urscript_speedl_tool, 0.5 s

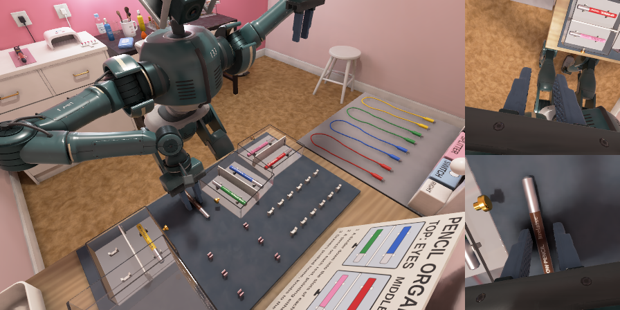R -130 576 397, 17 97 -20, -74 0 -67, 27. L 192 244 742, 0 100 0, -76 0 -65, 28. Base. Camera 599, -2 70 71, 100 3 0

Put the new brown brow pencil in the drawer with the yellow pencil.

speedl(in_tool([0.002, 0.000, -0.008, 0.00, 0.00, 0.00]), a=5) # right
rq_move(255) # right
speedl(in_tool([0.000, 0.000, 0.000, 0.00, 0.00, 0.00]), a=5) # left
rq_move(189) # left
set_base([0.000, 0.000, 0.000])
